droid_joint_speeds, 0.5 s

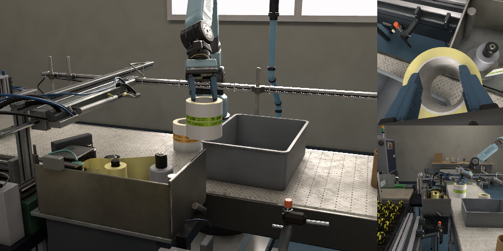R joints -13 14 2 112 32 16 138, 820 210 279, 58 32 -75, 48 -88 0, 54. Camera 2066 655 580, -89 -36 -28, -37 93 -1

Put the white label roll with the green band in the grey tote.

[0.03, -0.29, 0.30, 0.39, 0.30, -0.05, -0.38, 0.29]
